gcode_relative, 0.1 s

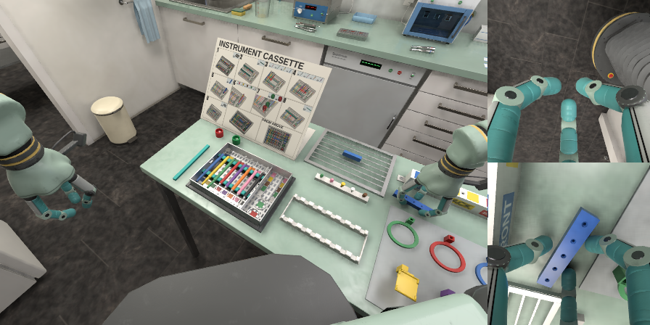R 331 -563 13, -1 -1 -100, -57 82 0, 41, tips 0 -28 147, 24 14 147, -25 14 147. L 419 289 144, 0 0 -100, -4 -100 0, 20, tips 0 18 146, 16 -9 147, -15 -9 147. Base. Head -11 49. Camera 101 -17 567, 65 -13 -75, -20 -98 0

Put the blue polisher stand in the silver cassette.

T1 G91 G1 X0.0 Y0.0 Z0.0 A0.0 B0.0 C0.0 S29.2
T1 M100 (thumb) 0.0 3.0 0.0
T1 M100 (index) -3.0 -2.1 0.0
T1 M100 (middle) 2.6 -1.5 0.0
T2 G91 G1 X0.0 Y0.0 Z0.0 A0.0 B0.0 C0.0 S20.3
